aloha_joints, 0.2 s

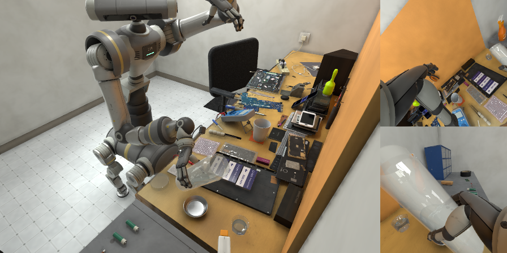R joints 33 12 -15 104 -38 -86 114, 664 -284 127, 73 -9 -68, -3 -99 10, 65, tips 16 1 104, 16 81 105, 3 77 106, -11 78 102, -24 79 90. L joints 126 25 -60 104 79 -115 72, 538 40 536, 0 0 -100, -100 0 0, 81, tips 12 31 89, 18 -110 90, 3 -111 91, -11 -111 88, -26 -105 69. Torso joints 211. Camera 957 -699 744, -48 63 -61, 80 60 -2
[2.193, 0.432, -1.042, 1.811, 1.371, -2.010, 1.259, 1.00, 0.012, 0.031, 0.089, 0.018, -0.110, 0.090, 0.003, -0.111, 0.091, -0.011, -0.111, 0.088, -0.026, -0.105, 0.069, 0.570, 0.212, -0.259, 1.808, -0.666, -1.495, 1.987, 0.81, 0.016, 0.001, 0.104, 0.016, 0.081, 0.105, 0.003, 0.077, 0.106, -0.011, 0.078, 0.102, -0.024, 0.079, 0.090, 0.211]

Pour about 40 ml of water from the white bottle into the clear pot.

[2.193, 0.432, -1.043, 1.811, 1.371, -2.010, 1.259, 1.00, 0.012, 0.031, 0.089, 0.018, -0.110, 0.090, 0.003, -0.111, 0.091, -0.011, -0.111, 0.088, -0.026, -0.105, 0.070, 0.479, 0.234, -0.214, 1.908, -0.596, -1.362, 2.019, 0.63, 0.016, 0.050, 0.092, 0.017, 0.057, 0.107, 0.004, 0.059, 0.103, -0.011, 0.073, 0.103, -0.023, 0.077, 0.091, 0.211]
